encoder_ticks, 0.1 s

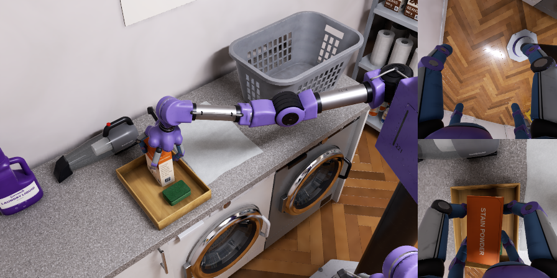R joints 74 7 27 24 -104 -130, 866 -397 133, 25 -20 -95, -88 37 -31, 83, tips 0 -51 178, 50 2 178, 2 51 178, -50 -2 178. L joints -4 134 119 -73 78 -90, 444 406 257, 0 0 -100, 0 -100 0, 195, tips 0 110 179, 110 0 179, 0 -110 179, -110 0 179. Camera 886 667 1266, -14 -69 -71, -97 23 -3
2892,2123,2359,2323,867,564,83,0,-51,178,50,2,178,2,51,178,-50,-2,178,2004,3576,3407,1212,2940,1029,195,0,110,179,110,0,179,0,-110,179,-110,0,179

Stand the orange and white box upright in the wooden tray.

2893,2122,2358,2321,868,564,68,0,-46,177,43,-1,176,-4,43,176,-42,4,176,2005,3575,3407,1211,2941,1029,195,0,110,179,110,0,179,0,-110,179,-110,0,179
